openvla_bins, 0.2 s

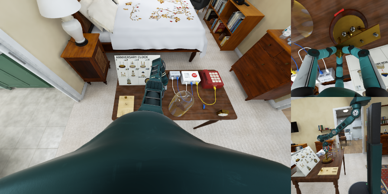R 131 -80 858, 0 46 89, -65 -67 35, 18, tips 0 -18 151, 15 9 151, -15 9 151. Base. Head -3 62. Camera 877, 0 -46 -89

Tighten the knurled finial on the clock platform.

128 128 128 128 125 122 10 128 118 133 141 135 135 115 135 135 128 128 128 128 128
